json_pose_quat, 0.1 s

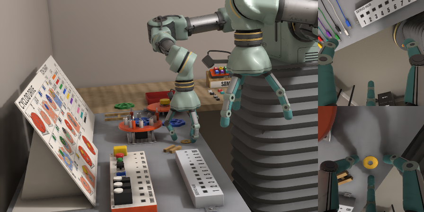R 400 26 21, 0 0 -100, -97 24 0, 58, tips 0 -38 147, 32 19 147, -32 18 147. L 378 509 209, 0 0 -100, 0 -100 0, 142, tips 0 82 147, 71 -41 147, -71 -41 147. Base. Camera 780 1525 494, -19 -95 -23, -98 21 -6
{"right": {"position": [0.400, 0.026, 0.021], "rotation": [0.002, 0.618, -0.786, -0.001], "gripper": 0.058, "thumb": [0.000, -0.038, 0.147], "index": [0.032, 0.019, 0.147], "middle": [-0.032, 0.018, 0.147]}, "left": {"position": [0.378, 0.509, 0.209], "rotation": [0.001, 1.000, 0.000, -0.001], "gripper": 0.142, "thumb": [0.000, 0.082, 0.147], "index": [0.071, -0.041, 0.147], "middle": [-0.071, -0.041, 0.147]}, "base": [0.000, 0.000, 0.000]}

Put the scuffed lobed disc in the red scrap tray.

{"right": {"position": [0.401, 0.026, 0.063], "rotation": [-0.002, 0.629, -0.778, 0.001], "gripper": 0.062, "thumb": [0.000, -0.039, 0.147], "index": [0.034, 0.020, 0.147], "middle": [-0.034, 0.020, 0.147]}}
